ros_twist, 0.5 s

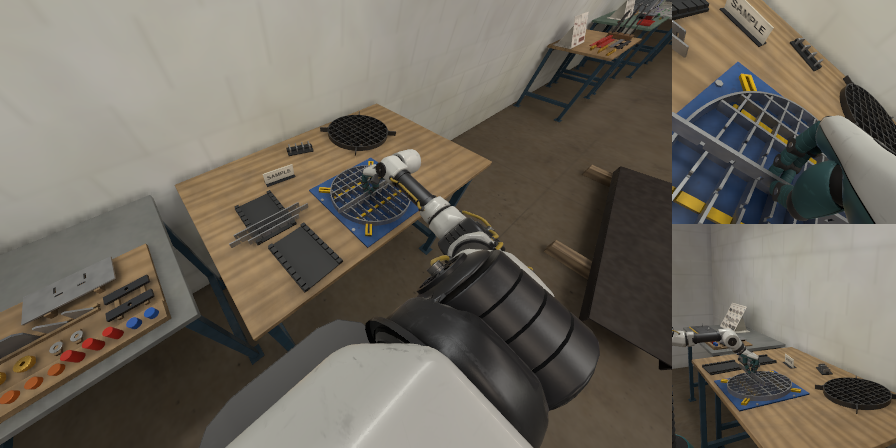R 479 -551 84, 5 0 -100, 100 0 5, 0, tips 15 39 124, 24 53 125, 7 53 125, -10 42 56, -22 42 51. Base. Head -38 52. Camera 50 -53 699, 48 -38 -79, -62 -79 0

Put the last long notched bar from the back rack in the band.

twist: {linear: {x: -0.037, y: -0.070, z: -0.023}, angular: {x: 0.01, y: -0.01, z: 0.00}}
gripper: {position: 0.000}
thumb: {thumb_x: 0.000, thumb_y: 0.000, thumb_z: 0.000}
index: {index_x: 0.000, index_y: 0.000, index_z: 0.000}
middle: {middle_x: 0.000, middle_y: 0.000, middle_z: 0.000}
ring: {ring_x: 0.000, ring_y: 0.000, ring_z: 0.000}
little: {little_x: 0.000, little_y: 0.000, little_z: 0.000}
cmd_vel: {linear: {x: 0.000, y: 0.000}, angular: {z: 0.000}}
head: {pan: 0.00, tilt: 0.00}
